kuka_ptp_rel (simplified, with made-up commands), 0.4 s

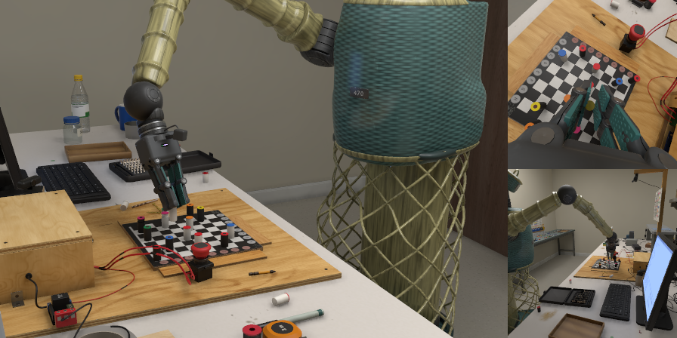R joints 120 13 26 84 1 -35 98, 872 -33 94, 7 49 -87, 99 -13 0, 16. Torso joints 630. Camera 1755 967 562, -72 -63 -29, -66 75 1

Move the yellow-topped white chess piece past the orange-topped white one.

PTP_REL {A1 3.89, A2 -0.62, A3 -0.13, A4 6.70, A5 1.04, A6 3.58, A7 1.34}
GRIP(11.1)
